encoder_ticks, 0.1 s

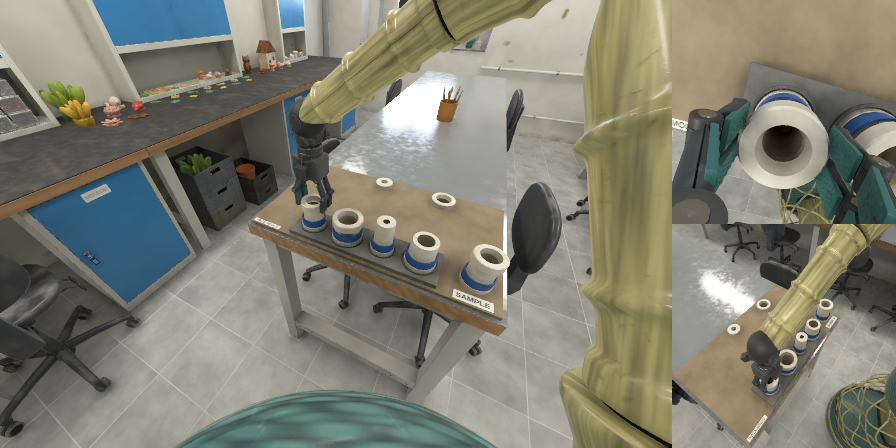R joints 139 4 40 99 -35 -54 79, 704 76 979, 1 0 -100, -46 -89 -1, 69. Torso joints 546. Base. Camera 134 1 1401, 74 1 -67, 2 -100 0
3627,2091,2499,3170,1654,1434,2951,69,546,0,0,2048

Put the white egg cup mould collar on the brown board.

3615,2103,2496,3135,1652,1407,2926,59,545,0,0,2048
